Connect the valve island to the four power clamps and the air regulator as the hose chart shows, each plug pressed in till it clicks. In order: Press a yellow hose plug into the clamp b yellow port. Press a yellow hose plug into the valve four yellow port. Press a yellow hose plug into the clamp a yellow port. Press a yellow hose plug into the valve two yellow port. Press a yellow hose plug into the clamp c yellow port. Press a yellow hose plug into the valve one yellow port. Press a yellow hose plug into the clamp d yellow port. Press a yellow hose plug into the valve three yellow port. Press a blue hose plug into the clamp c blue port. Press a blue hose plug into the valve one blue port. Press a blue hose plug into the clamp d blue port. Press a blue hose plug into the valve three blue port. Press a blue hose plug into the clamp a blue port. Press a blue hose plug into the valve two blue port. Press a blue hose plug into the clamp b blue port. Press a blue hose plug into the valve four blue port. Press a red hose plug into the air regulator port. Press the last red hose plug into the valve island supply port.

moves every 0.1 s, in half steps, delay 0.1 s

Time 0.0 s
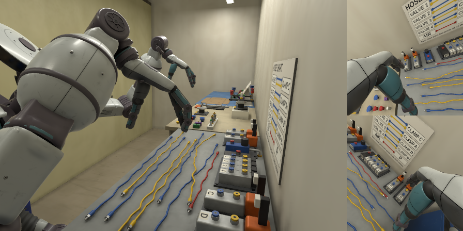C512 R487531386500600500600500500119t521487652i530630654m506630655e431548301 L505518555500600500400500499119t521514652i530370654m506370654e423557584

hold
B500501500
B500503499
B499507497
B498510495
B498513493
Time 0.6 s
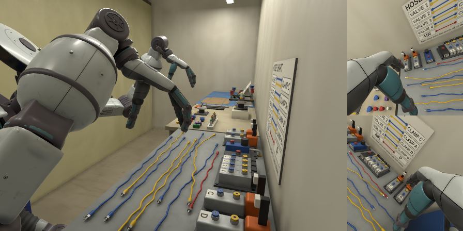C512 R487532386500600500600500499119t521487652i530630654m506630655e429548303 L505518556500600500400500500119t521514652i530370654m506370654e423557586

B498517492
B497520491
B497522490
B497525489
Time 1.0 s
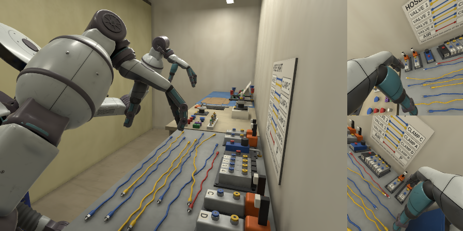C512 R484531391500600500600500496119t521487652i530630654m506630655e424548308 L507518560500600500400500503119t521514652i530370654m506370654e426557592

B496527488
B496530486
B496532485
B496534484
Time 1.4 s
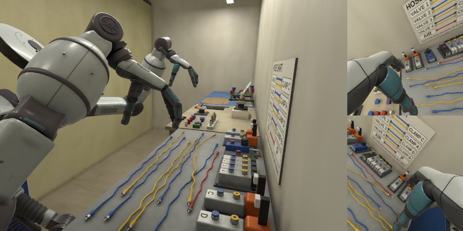C512 R480531396500600500600500493119t521487652i530630654m506630655e417548317 L510518564500600500400500506119t521514652i530370654m506370654e431557600

B495535484
B495536484
B495537483
B495539482
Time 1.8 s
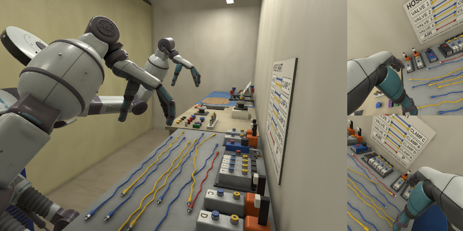C512 R476531404500600500599500488119t521487652i530630654m506630655e409548328 L514518570500600500401500511119t521514652i530370654m506370654e437557610

B495539482
B495539482
B495539482
B495539482
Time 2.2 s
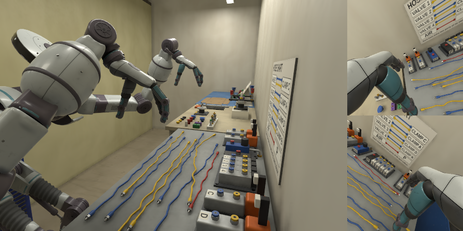C512 R472531413500600500598500482119t521487652i530630654m506630655e400548341 L519518577500600500401500516119t521514652i530370654m506370654e444557621

B495538483
B495537483
B496536483
B496534484
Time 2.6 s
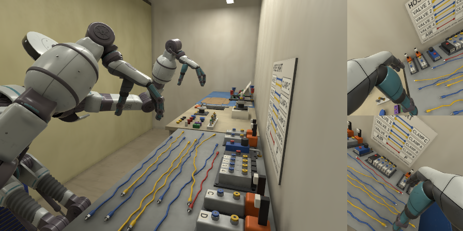C512 R467531422500600500597500477119t521487652i530630654m506630655e393548353 L524518583500600500403500522119t521514652i530370654m506370654e451557630

B496532485
B496531486
B496529487
B496526488
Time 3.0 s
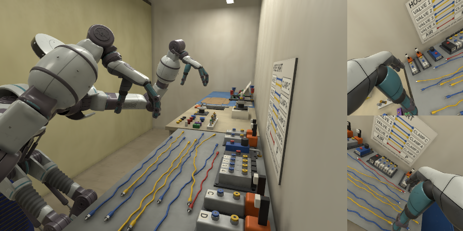C512 R465531429500600500596500473119t521487652i530630654m506630655e388548364 L528518587500600500403500526119t521514652i530370654m506370654e458557638

B497523490
B497520491
B498517492
B498515493
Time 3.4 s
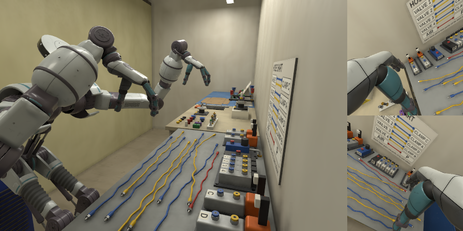C512 R463531435500600499595500470119t521487652i530630654m506630655e384548371 L532518591500600499404500529119t521514652i530370654m506370654e462557643

B498512495
B499508496
B499504498
hold
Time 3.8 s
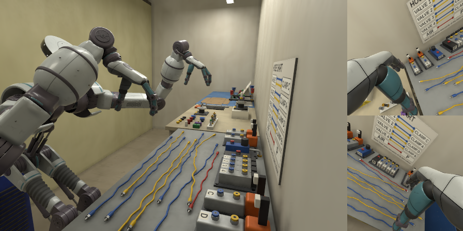C512 R463531437500600499595500469119t521487652i530630654m506630655e383548374 L533518592500600499405500530119t521514652i530370654m506370654e464557645

hold
hold
hold
hold
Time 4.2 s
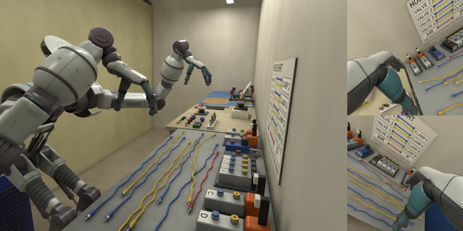C512 R462531436500600500595500469119t521487652i530630654m506630655e383548374 L533518592500600500405500530119t521514652i530370654m506370654e464557645

Li499500500m500503500
Li497500500m500524497
Li494500500m501558479
Li493500499m502568450
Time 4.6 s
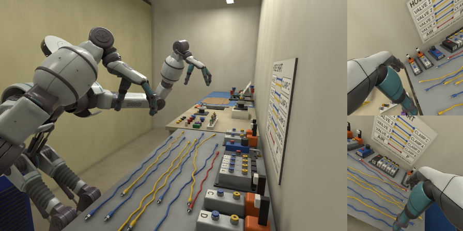C512 R463531436500600500595500469119t521487652i530630654m506630655e383548374 L533518592500600500405500530116t521514652i528371654m506384653e464557645

Lm502549445
Lm502520460
hold
Lm500501494
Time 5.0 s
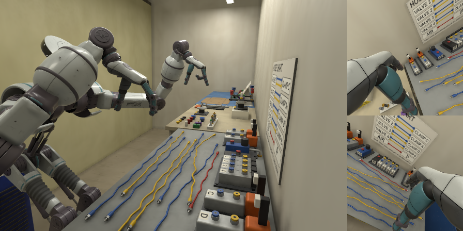C512 R463531437500600500595500469119t521487652i530630654m506630655e383548374 L533518592500600500405500530084t521514652i522374654m508445596e464557645

Lm500500498
Ri499500500m500497500
Ri497500500m500476497
Ri494500500m501442479
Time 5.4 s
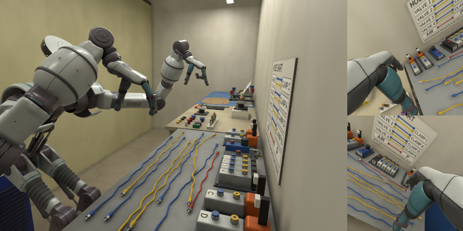C512 R463531437500600500595500469119t521486652i529630654m506624654e383548374 L533518592500600500405500530084t521514652i522375654m508446593e464557645

Ri493500499m502431450
Rm502451445
Rm502480460
hold
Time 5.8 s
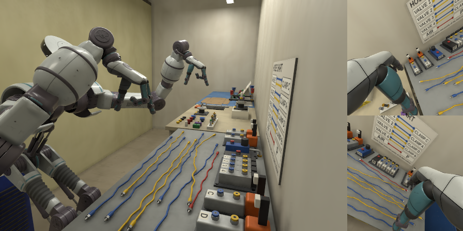C512 R463531437500600500595500469084t521486652i522626654m508555599e383548374 L533518592500600500405500530084t521514652i522375654m508446593e464557645

Rm501499494
Rm500500498
hold
R501502503502500501500
R503504509504500499500
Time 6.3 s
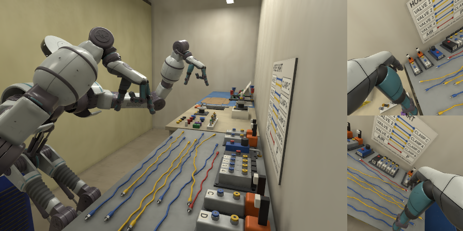C512 R463531437500600500595500469083t521486652i522625654m508554593e383548374 L533518592500600500405500530084t521514652i522375654m508446593e464557645

R506504515509500499500e498500499
R506506519511500498500e494498498
R507508523515502499500e496500499
R509512530519502500500e496500499
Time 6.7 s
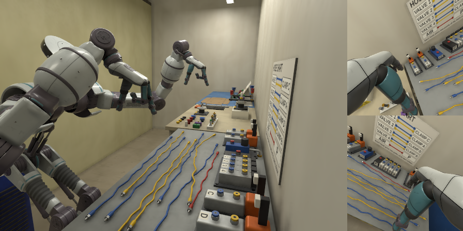C512 R464533440501600506595501468083t521486652i522625654m508554593e382548374 L533518592500600500405500530084t521514652i522375654m508446593e464557645

R509510535522502499500e496502499
R509510541525504500500e495506496
R510512546529504501500e493506496
R509512549534506501500e492506497
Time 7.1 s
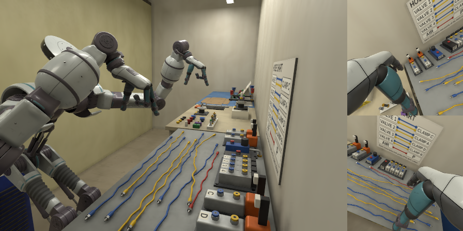C512 R466535451501597526594508467083t521486652i522625654m508554593e382548374 L533518592500600500405500530084t521514652i522375654m508446593e464557645

R507510555539506505500e492506497
R506508559542508506500e492508497
R505506561546510509500e487508494
R504504565549512512500e487506494
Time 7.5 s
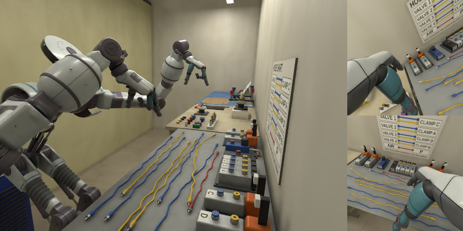C512 R467537463500587550592520465083t521486652i522625654m508554593e381550373 L533518592500600500405500530084t521514652i522375654m508446593e464557645

R502498564552512515500e491504497
R501494566555514518500e491506497
R500490563557518524500e491508497
R501486559560520529500e485510493
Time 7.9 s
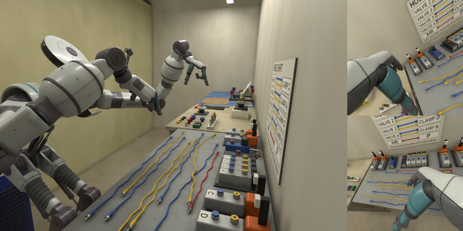C512 R468535479497561579584544469083t521486652i522625654m508554593e379550372 L533518592500600499405500530084t521514652i522375654m508446593e464557645

R502482556564520534500e484512492
R505478548567522539500e487512496
R509474541568524544500e487512496
R514470534568526548500e489512496
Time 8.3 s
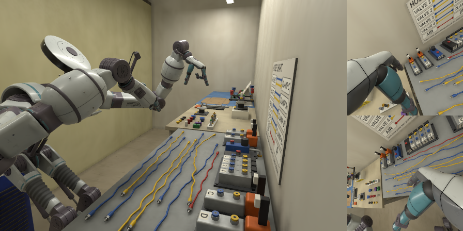C512 R469529491501518598564576486083t521486652i522625654m508554593e377552372 L533518592500600499405500530084t521514652i522375654m508446593e464557645

R517470525569526553500e487508496
R523472514571526558500e485508495
R531474502572526562500e485508495
R538480494573524567500e487510496
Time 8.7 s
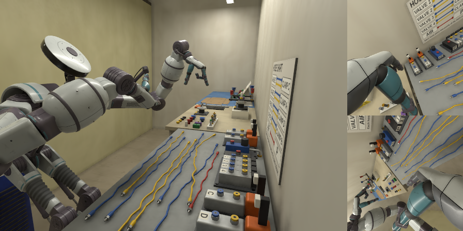C512 R475520496527467590523593527083t521486652i522625654m508554593e374554371 L533518592500600499405500530084t521514652i522375654m508446593e464557645

R543486485573524571500e487510496
R548494476576524574500e487512496
R551500469578524575500e487512496
R554504465582522576500e491512497
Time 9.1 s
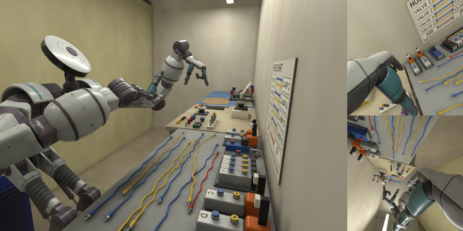C512 R485517491561450561490572569083t521486652i522625654m508554593e372555370 L533518592500600499405500530084t521514652i522375654m508446593e464557645

R553508467582520576500
R549512472583518574500
R544512483581516567500
R540516494578516562500
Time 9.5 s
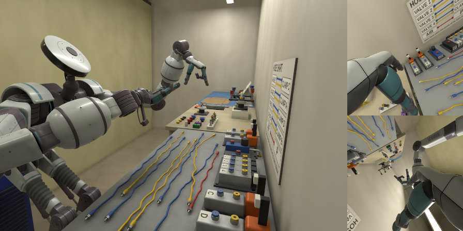C512 R498519483592468523478507597083t521486652i522625654m508554593e373557371 L533518592500600500405500530084t521514652i522375654m508446593e464557645

R535516503573514560500
R530518510567514558500
R525522515562516555500e539512517
R518532515558516553500e541518522
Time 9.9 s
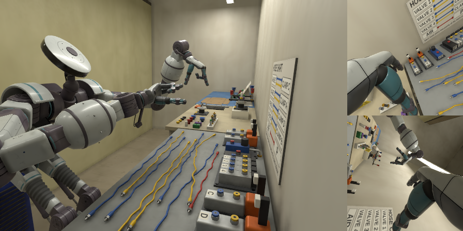C512 R507525483599511503503446584083t521486652i522625654m508554593e381558374 L533518592500600500405500530084t521514652i522375654m508446593e464557645

R516540510552518553500e537512521
R514542503546522551500e534504518
R509546499542524550500e532500517
R504548493537524548500e525498513
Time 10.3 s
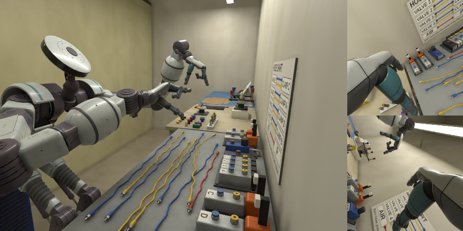C512 R509536484588548500540427556083t521486652i522625654m508554593e388560378 L533518592500600500405500530084t521514652i522375654m508446593e464557645

R502548488533526545500e523496512
R498548482530528544500
R493544483526530542500
R491538482523530539500
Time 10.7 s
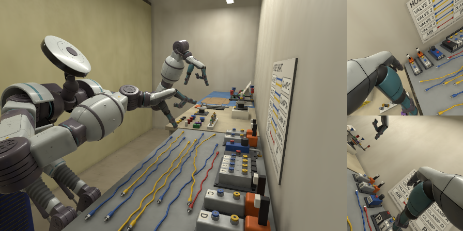C512 R508547481570571499568434532083t521486652i522625654m508554593e393559381 L533518592500600500405500530084t521514652i522375654m508446593e464557645

R489534484520528536500
R486532485516526535500e525482515
R486526485512526534500e527478515
R484520486511526531500e525480515
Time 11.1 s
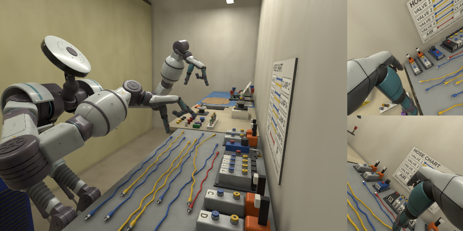C512 R505555477548588499587452507083t521486652i522625654m508554593e398557383 L533518592500600500405500530084t521514652i522375654m508446593e464557645

R480516489509524528500
R480512491506522527500
R480510491504520525500
R481506494503518522500
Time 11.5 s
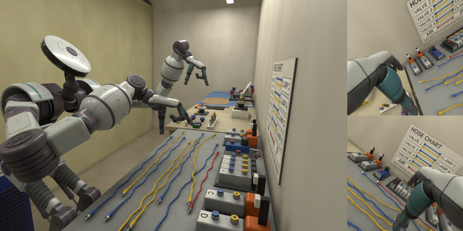C512 R500559474529596499595471488083t521486652i522625654m508554593e402554386 L533518592500600500405500530084t521514652i522375654m508446593e464557645

R481504494504516520500
R483500494502514518500
R482500496501512517500
R484500497499510515500
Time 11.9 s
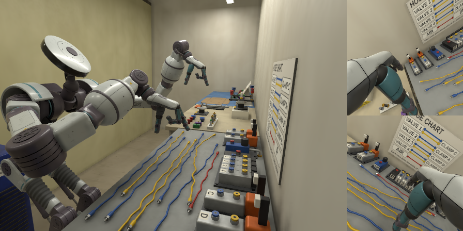C512 R494560473513599499596487475083t521486652i522625654m508554593e405552389 L533518592500600500405500530084t521514652i522375654m508446593e464557645

R486500497500508513500
R491500497499506510500
R492498497500504506500
R494500500501504504500
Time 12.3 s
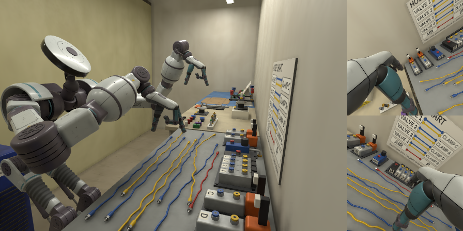C512 R492560472506600499595494470083t521486652i522625654m508554593e407550390 L533518592500600500405500530084t521514652i522375654m508446593e464557645

hold
R500500500
hold
hold
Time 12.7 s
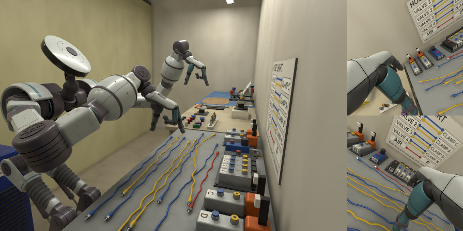C512 R491560472505600499595495469083t521486652i522625654m508554593e407550390 L533518592500600500405500530084t521514652i522375654m508446593e464557645

R500508500t500501500i499499500 L494520485500504500500t500499500i499501500e487502521
R500518500t500504501i499495500 L487544470500508500500t500496501i499505500e470502545
R500526500t500507501i500493500 L481566458500512500500t500493501i500507500e459500560
R500528500t500509501i500493499 L475578447498516499500t500491501i500507499e454498562
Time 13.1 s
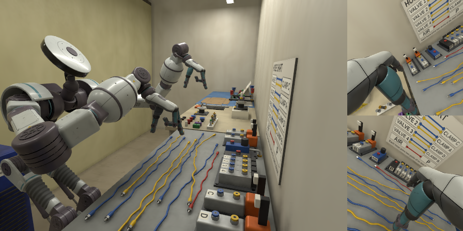C512 R491564472505600499595495469074t522492653i521617656m508554593e406552390 L530528585501600501407500537074t522508653i521383656m508446593e458557653

R500534500t500511501i500494499 L473588442497516501500t500489501i500506499e457504553
R500538500t500511500i500493499 L472590440497516501500t500489500i500507499e470522532
R500544500t500511500i500492500 L472590438497518501500t500489500i500508500e483536513
R500548500497500501500t500511500i500490496 L474590439497518501500t500489500i500510496
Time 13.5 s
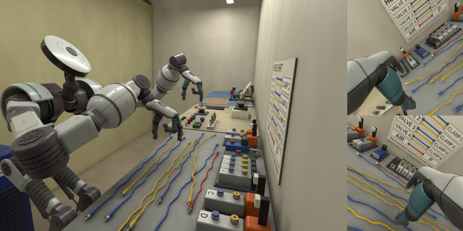C512 R491573472505600498595495469056t522505653i522608655m508554593e405556389 L524547571500600501413500548056t522495653i522392655m508446593e452561660

R500546500t500509498i501489491 L474588440497518501500t500491498i501511491
R500542500t501510492i502490486e492518497 L472590440497518501500t501490492i502510486
R500538500t502511486i503491484e488514492 L472588440497516501500t502489486i503509484
R500534500t502511482i502491489 L474586440500516500500t502489482i502509489e496554486
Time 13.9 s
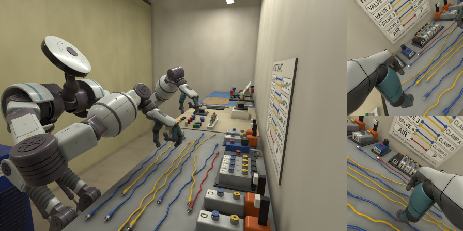C512 R491581472505600498595495469037t523517646i524595641m508554593e403560388 L519564560500600500418500558037t523483646i524405640m508446593e450570660

R500528500i501491495 L475582443500516500500i501510495
R500526500t500507493i501490499 L478578446499516502500t500493493i501510499
R500520500t500508498i501490500 L482560458497512501500t500492498i501505500
R500516500t500510500i501495500 L486542472498508499500t500491500i500504500
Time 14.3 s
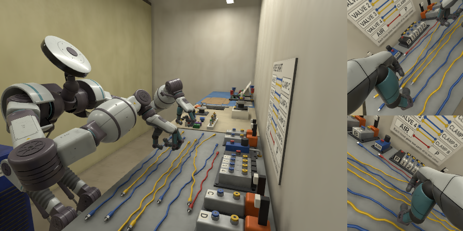C512 R491587472505600498595495469021t524527634i526583635m508554593e403563388 L514581549500600500425500567022t524473634i526417635m508446593e450580656

Rt500507500i500496500 L492520487t500493500i500502500
Rt500506500i500498500 Lt500504499i500503499
Rt500497499i500498499 Lt501501498i501506498m500500497
Rt501501498i501494498m500500497 Lt500501500i500499500m501500500
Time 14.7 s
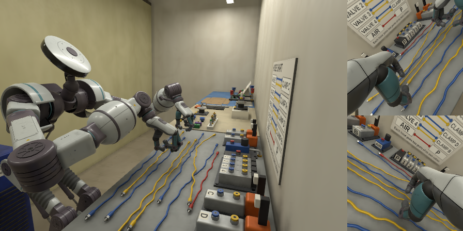C512 R491588472505600498595495469012t524535634i526579635m508554593e402564388 L513583547500600500426500568018t524470633i526420635m508446592e449581656

Rt500499500i500499500m500501500 Lt500497501i500498501m500500501
Rt500503500m500500501 Lt500496501m500500502
R502504501500498500500t500504501i500501501m500500502 Lt500498499i500502499m499500500
R511520504502492501500t500505500i500497500 Lt500499500i499500500
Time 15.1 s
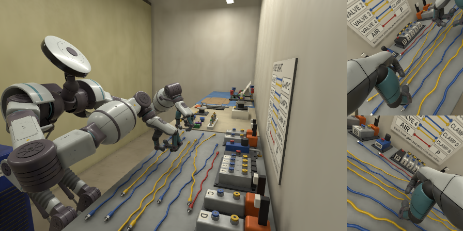C512 R491588472505600498595495470010t524535633i526578635m508554593e402564388 L513583547500600500426500568014t524466633i526418635m509446593e449581656

R519538506502488501500 Lt500499500i499500500
R521552507500488500500t500504500 Li500499500
R518556508501488498500t500499500e490524499
R511546504t500502499i500497499m500500498
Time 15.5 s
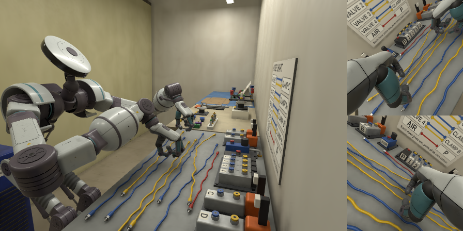C512 R496599474505600498598495479005t524539633i527574635m508554593e401569389 L514583547500600500426500568013t524466633i526419635m508446592e449581656

R503530499t499500500i500500501m500500499
R498514499t500501500i500499500m500500501
Rt500503499i500499499m500500499
R500502500t500502500i500501500m500500501
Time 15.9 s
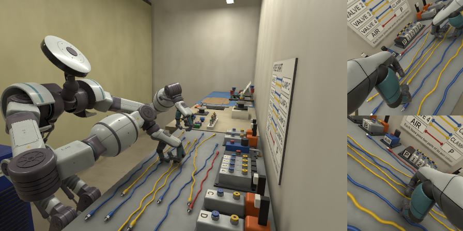C512 R496602474505600499598495479002t524541633i527573635m509554592e400571388 L513583547500600500426500568013t524465633i526419635m508446592e449581656

hold
hold
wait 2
R500502500
hold
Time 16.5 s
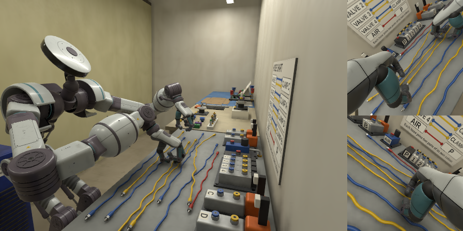C512 R496602474505600499598495479002t524542633i527574635m509554593e400571388 L513583547500600500426500568013t524465633i526419635m508446592e449581656

R500504500
hold
hold
hold
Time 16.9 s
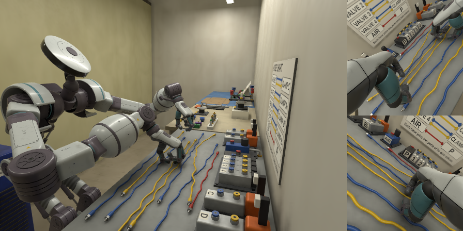C512 R496603474505600499598495479002t524542633i527574635m509554593e400571388 L513583547500600500426500568013t524465633i526419635m508446592e449581656

Rt500503500i500497500
Rt500504500i500495500
Rt500504500
Rt500504500i501495500
Rt500503500i501495500
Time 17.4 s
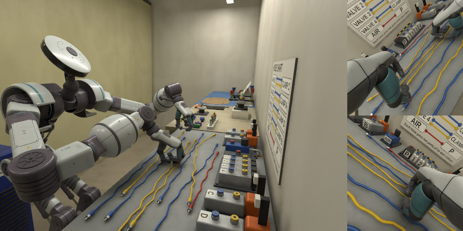C512 R496603474505600499598495479000t524546633i527570636m509554593e400571388 L513583547500600500426500568013t524465633i526419635m508446592e449581656

R500502500t500503500i501495500
Rt500504500i500495499
Rt500504500i500495499
R500504500t500500499i500498499
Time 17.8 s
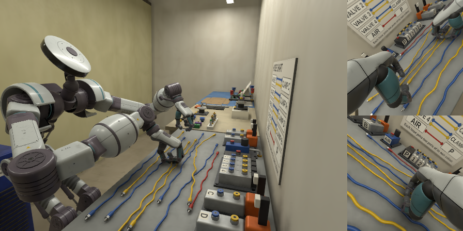C512 R496603474505600499598494479000t524548634i527567637m509554593e400571388 L513583547500600500426500568013t524465633i526419635m508446592e449581656

Rt501503498i501496497m500500499
Rt501505497i501494496m500499496
Ri501494497
Rm500500496
